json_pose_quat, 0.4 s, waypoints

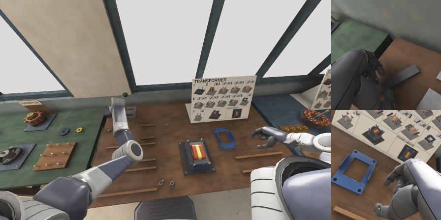R 307 -499 917, 1 19 -98, 100 -1 1, 24, tips 15 20 124, 15 74 125, 6 44 74, -10 41 66, -21 39 59. L 648 299 808, 10 -3 -99, -45 -90 -2, 17, tips 17 -25 107, 17 -69 108, 6 -43 74, -10 -40 66, -21 -39 59. Base. Camera 110 -10 1454, 65 -7 -76, -10 -99 0
{"right": {"position": [0.307, -0.499, 0.917], "rotation": [0.065, -0.707, -0.700, -0.071], "gripper": 0.024, "thumb": [0.015, 0.020, 0.124], "index": [0.015, 0.074, 0.125], "middle": [0.006, 0.044, 0.074], "ring": [-0.010, 0.041, 0.066], "little": [-0.021, 0.039, 0.059]}, "left": {"position": [0.648, 0.299, 0.808], "rotation": [0.004, 0.972, -0.229, 0.055], "gripper": 0.017, "thumb": [0.017, -0.025, 0.107], "index": [0.017, -0.069, 0.108], "middle": [0.006, -0.043, 0.074], "ring": [-0.010, -0.040, 0.066], "little": [-0.021, -0.039, 0.059]}, "base": [0.000, 0.000, 0.000]}

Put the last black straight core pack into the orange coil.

{"right": {"thumb": [0.016, 0.020, 0.124]}, "left": {"position": [0.649, 0.299, 0.794], "rotation": [0.003, 0.973, -0.225, 0.054], "gripper": 0.016, "thumb": [0.017, -0.025, 0.106], "ring": [-0.010, -0.041, 0.066]}}
